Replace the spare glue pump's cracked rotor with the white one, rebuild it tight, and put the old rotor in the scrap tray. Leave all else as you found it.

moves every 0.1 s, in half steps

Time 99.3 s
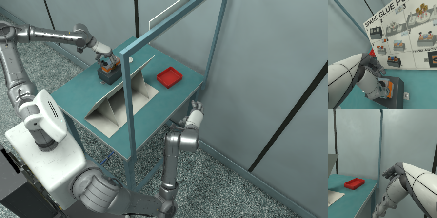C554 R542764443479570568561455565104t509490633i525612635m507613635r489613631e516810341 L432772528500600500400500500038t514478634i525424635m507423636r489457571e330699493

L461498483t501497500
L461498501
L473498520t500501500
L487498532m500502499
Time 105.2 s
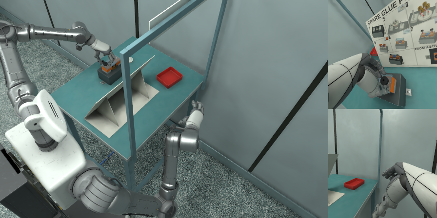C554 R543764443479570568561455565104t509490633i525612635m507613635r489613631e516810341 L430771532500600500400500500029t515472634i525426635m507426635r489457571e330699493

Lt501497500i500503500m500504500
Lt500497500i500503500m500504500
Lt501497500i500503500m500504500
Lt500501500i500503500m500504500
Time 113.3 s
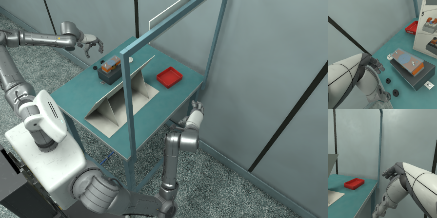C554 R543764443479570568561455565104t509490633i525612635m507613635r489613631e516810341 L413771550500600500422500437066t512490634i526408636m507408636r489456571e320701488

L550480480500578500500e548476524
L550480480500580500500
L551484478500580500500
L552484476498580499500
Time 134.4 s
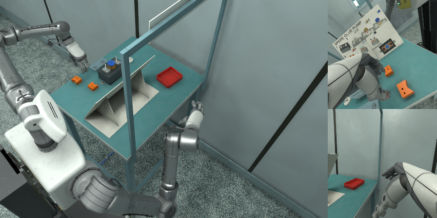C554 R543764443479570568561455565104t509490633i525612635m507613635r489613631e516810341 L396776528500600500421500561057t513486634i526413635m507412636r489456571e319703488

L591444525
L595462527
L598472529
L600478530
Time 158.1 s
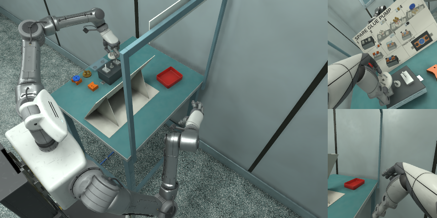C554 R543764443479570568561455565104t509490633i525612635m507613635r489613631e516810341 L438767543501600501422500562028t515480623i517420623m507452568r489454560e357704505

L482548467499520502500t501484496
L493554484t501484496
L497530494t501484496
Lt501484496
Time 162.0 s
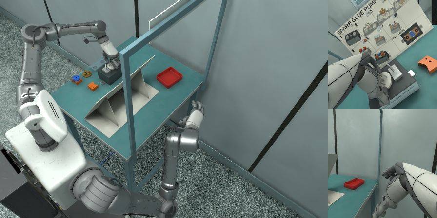C554 R543764443479570568561455565104t509490633i525612635m507613635r489613631e516810341 L436784541500600500425500567028t515480623i517419623m507452568r489454560e356711506

Lt501487497i502513496
Lt500495499i500505499
L499498497500498500500t500501500i500499500
L499498497500500500500
Lt500502500i500499500
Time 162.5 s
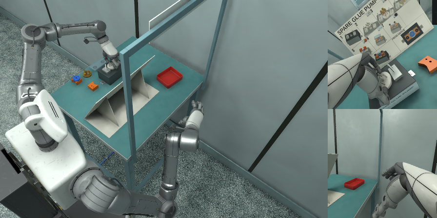C554 R543764443479570568561455565104t509490633i525612635m507613635r489613631e516810341 L436784541500600500425500566029t515480623i517419623m507452568r489454560e356711506

Lt500502501i500498500
Lt499503502i499497502
Lt499504504i500496504
L499494497i500497503m500501505r500502504
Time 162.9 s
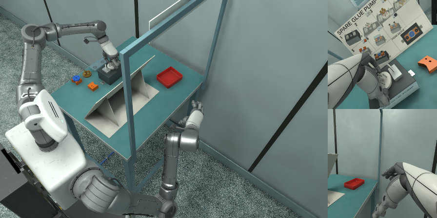C554 R543764443479570568561455565104t509490633i525612635m507613635r489613631e516810341 L436785541500600500425500567034t514484625i516415626m507452568r489454560e356711506

L499482497t499501501m500502508r500503507
L499466497m500502508r500503507e505486498
L500444496m500500506r500501506e505478496
L502430496m500499504r500500504e504474493
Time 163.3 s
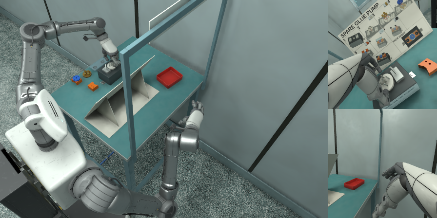C554 R543764443479570568561455565104t509490633i525612635m507613635r489613631e516810341 L436780541500600500425500567034t514484626i516414627m507454576r489457568e356708505

L502448496m500499503
hold
hold
hold
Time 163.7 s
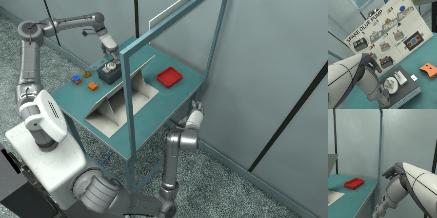C554 R543764443479570568561455565104t509490633i525612635m507613635r489613631e516810341 L437772541500600500425500567035t514485626i516414627m507453580r489457571e356705505

hold
Lt500502502i500497503
Lt498508506i499489507
Lt497517508i500484508
Lt496521504i500483504
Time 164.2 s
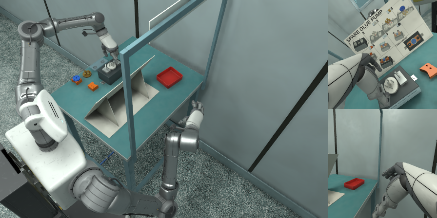C554 R543764443479570568561455565104t509490633i525612635m507613635r489613631e516810341 L436772541500600500425500567051t511494633i515402634m507453580r489457571e356705505

Li501486500
Lt499508499
hold
Lt500502500
L495494497t501496501i500501501
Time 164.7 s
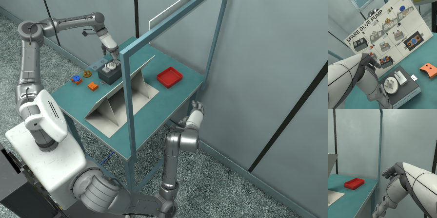C554 R543764443479570568561455565104t509490633i525612635m507613635r489613631e516810341 L436772541500600500425500567074t509510633i516388634m507453580r489457571e356705505

L469480499500498500500t501492501i500505501
L438468500500496500500t502489501i500507501
L410476501501496498500t502490500i500509501
L396498502500496500500t502491500i500510500
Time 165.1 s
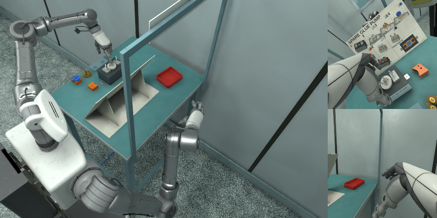C554 R543764443479570568561455565104t509490633i525612635m507613635r489613631e516810341 L428768541500600500424500565060t510500634i516394635m507453580r489457571e346704502

L392514502500494500500t502491500i500510500
L398522503499494502500t502490500i500510500
L416544504499496502500t502490500i500510500e463508484
L440570501t502490500i500511500e483510493
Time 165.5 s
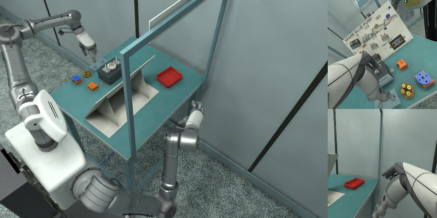C554 R542764443479570568561455565104t509490633i525612635m507613635r489613631e516810341 L404774543500600500422500562039t513486634i516410636m507453580r489457571e332705496

L469584499500498500500t502491500i500511500
L488584498t501492500i500511500
L497554496t501493500i500510500
Lt501493500i500511500
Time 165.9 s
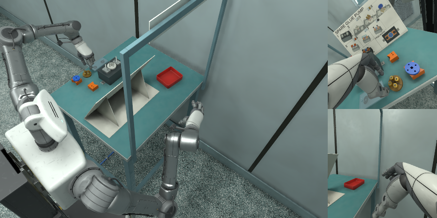C554 R543764443479570568561455565104t509490633i525612635m507613635r489613631e516810341 L399790543500600500421501561022t514476634i517423636m507453580r489457571e332709498

Lt502492500i500506500
Lt501497500i500505500
Lt501496500
L501498498t500497499i500506499
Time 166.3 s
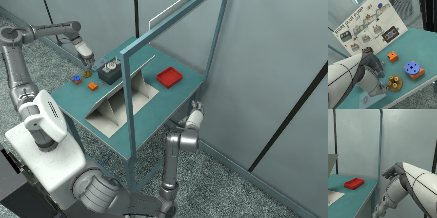C554 R543764443479570568561455565104t509490633i525612635m507613635r489613631e516810341 L399790543501600500421500561012t515470634i517430636m507453580r489457571e332709498

Lt500501500i500500499
Lt500499500i500499500
L500500496
L498518495t500499500
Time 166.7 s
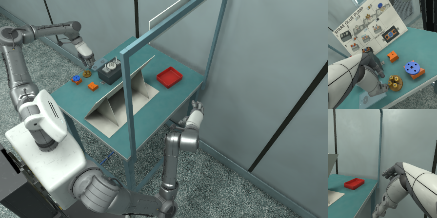C554 R543764443479570568561455565104t509490633i525612635m507613635r489613631e516810341 L400790543501600500421500561010t516468634i517432635m507453580r489457571e332709498

L497540494
L497542496
L499530497
L499514497
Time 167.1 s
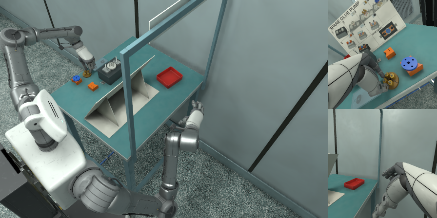C554 R543764443479570568561455565104t509490633i525612635m507613635r489613631e516810341 L399798543500600500421500561010t516468634i517431636m507453580r489457571e333712499

hold
hold
hold
Lt500499500i500502500
Lt501496500i500505500
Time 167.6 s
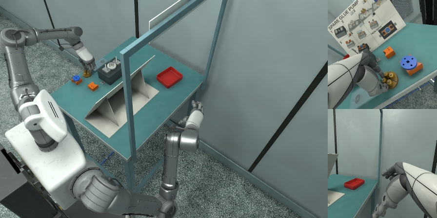C554 R543764443479570568561455565104t509490633i525612635m507613635r489613631e516810341 L399799543501600500421500561009t516468634i517432636m507453580r489457571e333712499

Li500505500
L500498496t500496500i500506500
Lt501497500i501506500
Lt500499500i500503499
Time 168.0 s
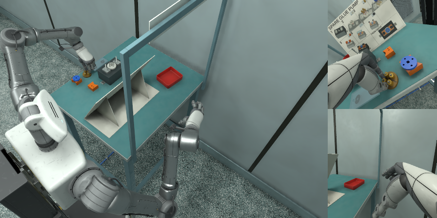C554 R543764443479570568561455565104t509490633i525612635m507613635r489613631e516810341 L399799543501600500421500561004t516464634i517437636m507453580r489457571e333712499

Lt500495498i501506497m500500499r500500499
Lt501491497i502509496m500500496r500500497
Lt501491497
Lt501493498i501506498m500500497r500500497
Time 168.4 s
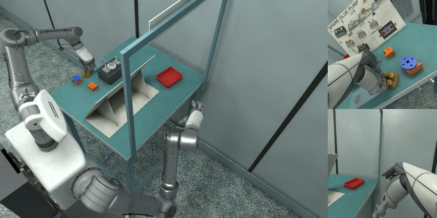C554 R543764443479570568561455565104t509490633i525612635m507613635r489613631e516810341 L399799543500600500421500561002t516464634i518438635m507453576r489457568e333712499

L501494498t500496499i500503499m500500497r500500497
L501478498m500500497r500500497
L499460497m500500497r500499498
L500442496
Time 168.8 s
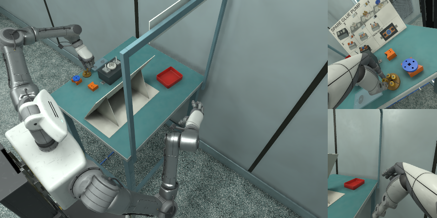C554 R543764443479570568561455565104t509490633i525612635m507613635r489613631e516810341 L399794543500600500421500561003t516464634i517437635m507452573r489456565e332711498

L500426496e498476495
L505408498
L513396498i501505499
L544412499t501494499i501506499
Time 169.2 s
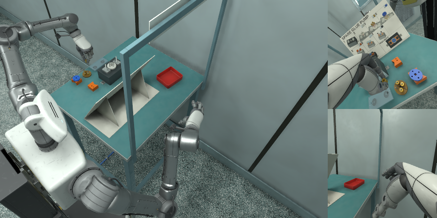C554 R543764443479570568561455565104t509490633i525612635m507613635r489613631e516810341 L400777543501600500421500561003t516464634i517437635m507452573r489456565e330705495

L581438501t501493498i501507498m500500499r500499499
L606464501t501492498i501508498m500500498r500499498
L614478501t501494498i501507498e584494535
L612484500t501493498m500500498r500499498
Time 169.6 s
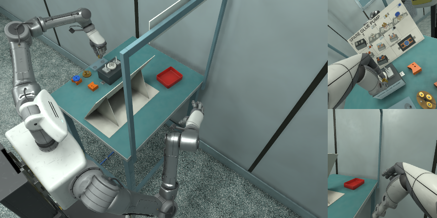C554 R543764443479570568561455565104t509490633i525612635m507613635r489613631e516810341 L420768543500600500421500561002t516464634i517438636m507452571r489455563e343704501

L607488500t501492498i501508497m500499498
L581514499t501490497i501509496m500499498r500499498
L551542498i501509497
L522540498t501490497m500500499
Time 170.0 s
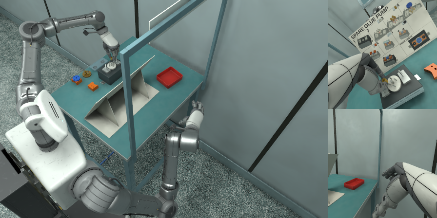C554 R543764443479570568561455565104t509490633i525612635m507613635r489613631e516810341 L439772543500600500421500561003t516463634i517438635m507451569r489453561e356706505

hold
hold
hold
hold
hold
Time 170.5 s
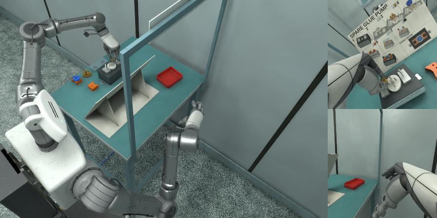C554 R543764443479570568561455565104t509490633i525612635m507613635r489613631e516810341 L439773543500600500421500561002t516463634i517438636m507451568r489453560e357707505

hold
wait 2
L499500497
L501504498
L501506498
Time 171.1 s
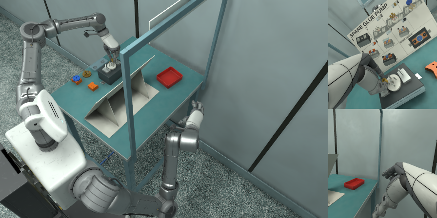C554 R543764443479570568561455565104t509490633i525612635m507613635r489613631e516810341 L439774544500600500421500561002t516463634i517438636m507451568r489453560e357707506

L499508497
L499508497e512498502
L499508497e512498502
L500508496e512506507
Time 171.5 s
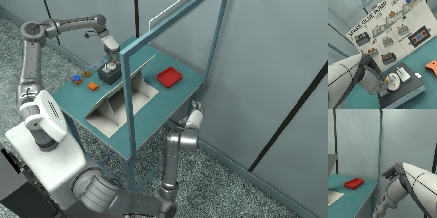C554 R543764443479570568561455565104t509490633i525612635m507613635r489613631e516810341 L439776544501600500421500561002t516463634i517438636m507451568r489453560e358707506

L500512496
L499510497
L499508497
L500508496
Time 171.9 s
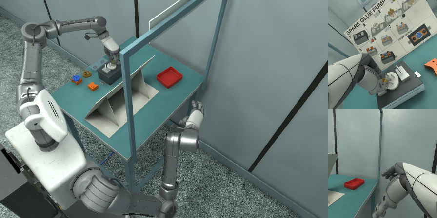C554 R543764443479570568561455565104t509490633i525612635m507613635r489613631e516810341 L439779544500600500421500561002t516463634i517438636m507451568r489453560e358708506

L500510496
L499508497
Lt501492498i501508497m500500499
Lt501495499i501505498
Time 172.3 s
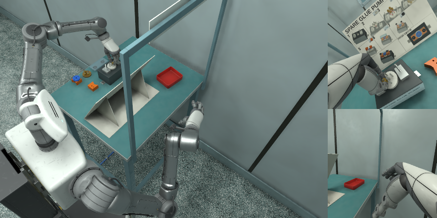C554 R543764443479570568561455565104t509490633i525612635m507613635r489613631e516810341 L439781544500600500421500561002t516463634i517438635m507451568r489453560e358709506

Lt501496499m500501501r500501501
Lt501495499i501504499m500501503r500501502
hold
Lt501496499i500504499m500500502r500500502
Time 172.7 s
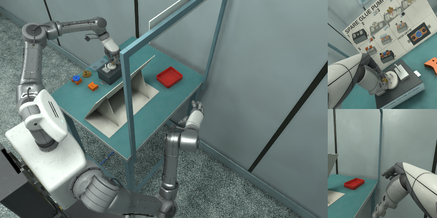C554 R543764443479570568561455565104t509490633i525612635m507613635r489613631e516810341 L439781544500600500421500561003t516464634i518437636m507452570r489454562e358709506

Lt501498499i500503499r500500501
Lt500499500i500501500m500500499r500500499
Lt500501500i501500500
Li500499500
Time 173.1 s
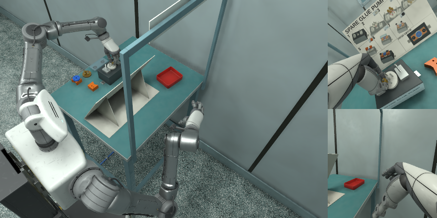C554 R543764443479570568561455565104t509490633i525612635m507613635r489613631e516810341 L439781544500600500421500561005t516465634i518437636m507452570r489454562e358709506

L500498496500502500500t500501500
L500498496500500500500t500501500i500498500
Lt500503500i500497500
L499496497
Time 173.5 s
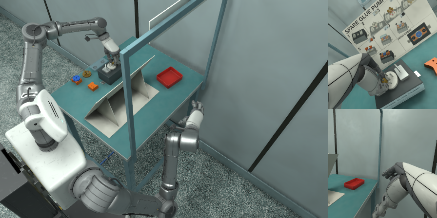C554 R543764443479570568561455565104t509490633i525612635m507613635r489613631e516810341 L439781543500600500421500561008t516467634i518434636m507452570r489454562e358709506

L499490497i499497500m500500502r500501504
L501470498t500499500i499497500r500501506
L495450497t500499500m500501507r500501506
L477434492r500501505
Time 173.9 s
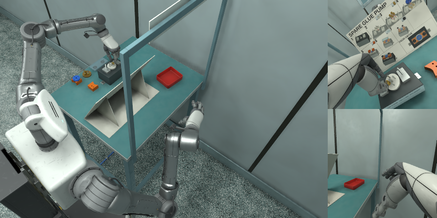C554 R543764443479570568561455565104t509490633i525612635m507613635r489613631e516810341 L438774543501600500421500561009t516467634i517431636m507453575r489456568e357707506

L454436488m499499504e467472484
L424464485m499500502r500501502
L403494481m500500502r500500501
L392508480m500500502r500500501
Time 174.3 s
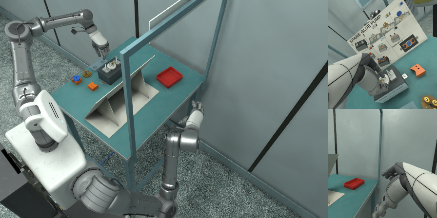C554 R543764443479570568561455565104t509490633i525612635m507613635r489613631e516810341 L421768541501600501421500561009t516467634i517431636m507453578r489457571e343703501

L392512480m500500502
L394516481m500500502
L403526481
L422552484
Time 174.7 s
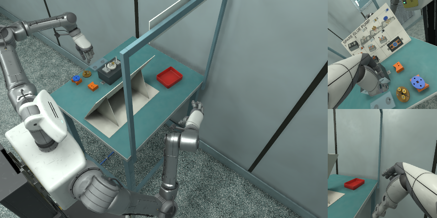C554 R543764443479570568561455565104t509490633i525612635m507613635r489613631e516810341 L402772538501600501421500561009t516467634i517431636m507453580r489457571e327704493

L447574489e487508495
L476584494
L495574497
L499544497
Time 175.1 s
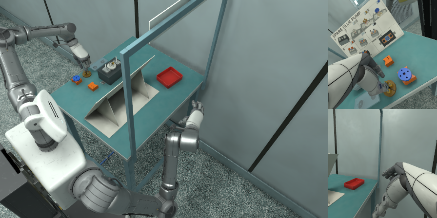C554 R543764443479570568561455565104t509490633i525612635m507613635r489613631e516810341 L395790537500600500421501561009t516467634i517431636m507453580r489457571e326707493

hold
hold
hold
hold
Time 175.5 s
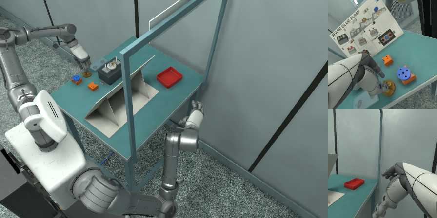C554 R543764443479570568561455565104t509490633i525612635m507613635r489613631e516810341 L395790537501600500421500561009t516467634i517431636m507453580r489457571e326707493

L500522496
L498544495
L499542497
L499528497
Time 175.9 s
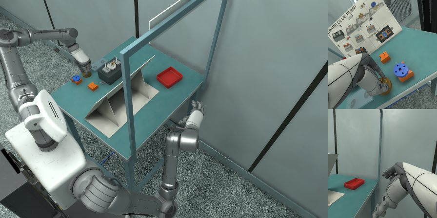C554 R543764443479570568561455565104t509490633i525612635m507613635r489613631e516810341 L394797537500600500421501561009t516467634i517431636m507453580r489457571e327709495

L500512496502500501500
L500502496
hold
hold
L500498500t500499500i500503500
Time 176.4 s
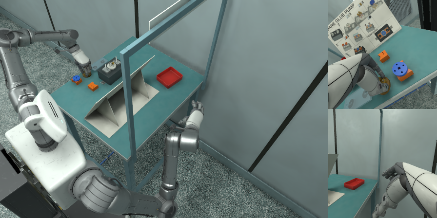C554 R543764443479570568561455565104t509490633i525612635m507613635r489613631e516810341 L394799537500600500421500561009t516467634i517431636m507453580r489457571e328710495

L502498501t501496500i501506500
Li501506500
L502494496t501496500i501506499
L502478496t500499500i500506500
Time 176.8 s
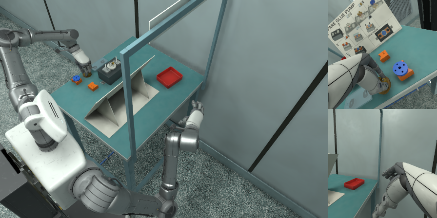C554 R543764443479570568561455565104t509490633i525612635m507613635r489613631e516810341 L395799537500600500421500561003t516464634i518437636m507453580r489457571e328710495

L499458497t500497499i500504499
L499438497t501492498i501508497m500500497r500500497
L499424497t501490497i501508496
L506408497t501490497m500500496r500500497
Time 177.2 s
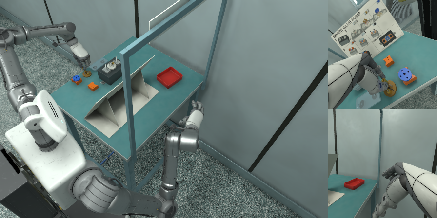C554 R543764443479570568561455565104t509490633i525612635m507613635r489613631e516810341 L395785537500600501421500561002t516464634i517438635m507453578r489457569e325707493

L515398497t501490497i502508497m500500497r500500497e503476495
L550414500t500491497m500500497r500500497
L584440501t500492497m500500497r500500497
L606466501t500492498i501509497m500500497r500499497
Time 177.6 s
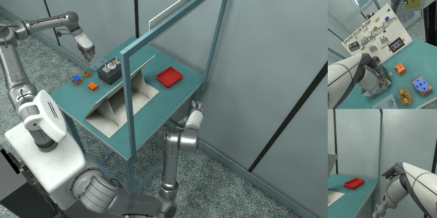C554 R543764443479570568561455565104t509490633i525612635m507613635r489613631e516810341 L407769537500600500421500561002t516463634i518438635m507453574r489456565e329703494

L613480503t500492498m500500497r500499497
L614484501t500492498m500500497r500499497
L606490501t500491497m500500497e586496534
L580518500t500491497m500500497r500499498
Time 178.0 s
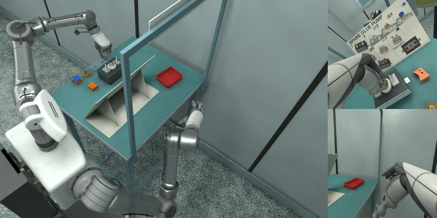C554 R543764443479570568561455565104t509490633i525612635m507613635r489613631e516810341 L431767538499600500421500562002t516463634i518438635m507453570r489455561e345703501

L548544499t500491497m500499498
L518538496t500492498m500499498r500498499
Lt500492498
Lt500492498
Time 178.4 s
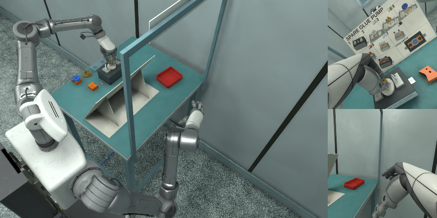C554 R543764443479570568561455565104t509490633i525612635m507613635r489613631e516810341 L435773538500600500421500561002t516463634i518438635m507452568r489453560e351705503

L499496497t500491497
Lt500491497
Lt500491497
Lt500492497
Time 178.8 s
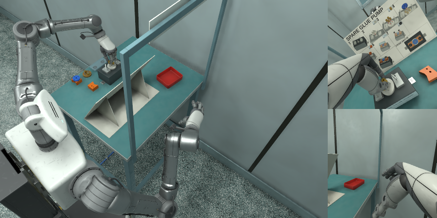C554 R543764443479570568561455565104t509490633i525612635m507613635r489613631e516810341 L435773538500600500421500561002t516463634i518438635m507452568r489453560e351705503

Lt500492498
Lt500492498
L498500495t500492498
L498504495t500491497
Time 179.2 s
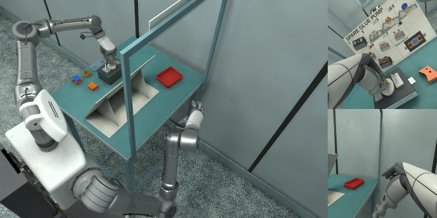C554 R543764443479570568561455565104t509490633i525612635m507613635r489613631e516810341 L434774538500600500421500561002t516463634i518438635m507452568r489453560e350705503

L497508496t500491497
L497508496t500491497
L499508497t500492498
L499510497t500492498
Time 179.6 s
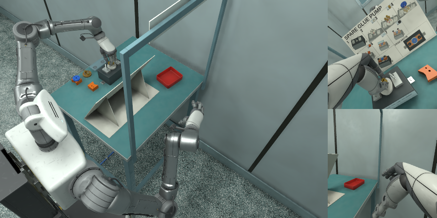C554 R543764443479570568561455565104t509490633i525612635m507613635r489613631e516810341 L434775538500600500421500561002t516463633i518438635m507452568r489453560e350706504

L499510497t500492498
L499512497t500491498
L501512498t500493498i500506498
L501512498t500494498i500505498
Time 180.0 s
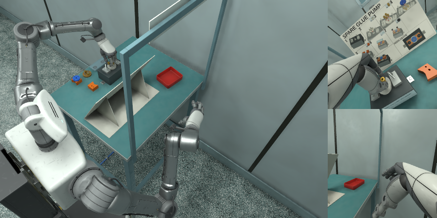C554 R543764443479570568561455565104t509490633i525612635m507613635r489613631e516810341 L434778538500600500421500561000t517461633i518440634m507452567r489453560e350707504

L499510497t500492498i501506498
L499508497t499499500m500500501r500501501
L499508497t499499500
Lt499498499
